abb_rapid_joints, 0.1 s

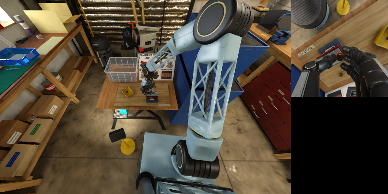R joints 0 35 31 116 -30 37 -11, 585 248 130, -1 0 -100, 48 88 0, 19, tips 0 -20 175, 30 14 176, 0 22 178, -30 14 176. Torso joints 480. Camera 11 211 870, 57 6 -82, 11 -99 0
MoveAbsJ [-0.2,35.5,31.0,115.9,-29.5,36.7,-10.6], vmax, fine, tool0;
g_MoveTo 19.2;
Set_thumb [0.0,-20.2,174.8];
Set_index [30.3,14.2,176.4];
Set_middle [0.0,22.3,178.5];
Set_ring [-30.3,14.4,176.0];
Set_torso [479.9];

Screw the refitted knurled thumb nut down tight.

MoveAbsJ [-5.6,34.0,24.1,115.6,-23.2,35.2,9.6], vmax, fine, tool0;
g_MoveTo 4.2;
Set_thumb [0.0,-14.6,172.8];
Set_index [30.3,15.2,176.4];
Set_middle [0.0,13.7,175.4];
Set_ring [-30.3,15.5,176.0];
